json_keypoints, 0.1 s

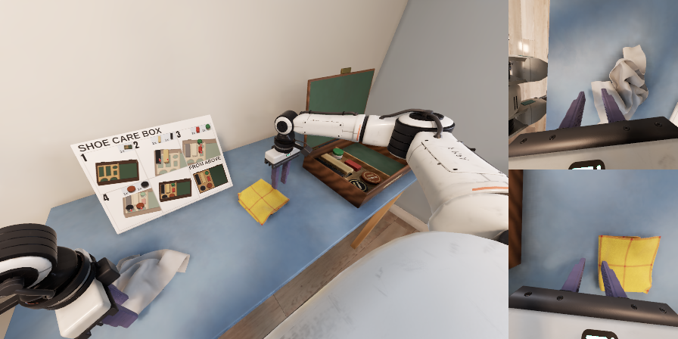R 505 -391 41, 0 0 -100, -9 100 0, 39. L 364 146 56, 0 0 -100, 95 31 0, 40. Base. Head -32 40. Camera 142 -45 523, 65 -41 -64, -53 -85 0
{"right": {"points": [505.1, -391.1, 160.7, 507.7, -420.9, 40.7, 502.4, -361.7, 40.7]}, "left": {"points": [364.3, 146.6, 176.2, 392.8, 155.8, 56.2, 335.5, 137.1, 56.3]}, "base": [0.0, 0.0, 0.000], "head": [-0.559, 0.697]}

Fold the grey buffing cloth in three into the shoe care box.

{"right": {"points": [504.1, -392.8, 197.7, 505.0, -422.7, 77.7, 502.8, -363.3, 77.7]}, "left": {"points": [364.0, 147.0, 176.3, 392.5, 156.2, 56.3, 335.3, 137.5, 56.4]}, "head": [-0.556, 0.697]}
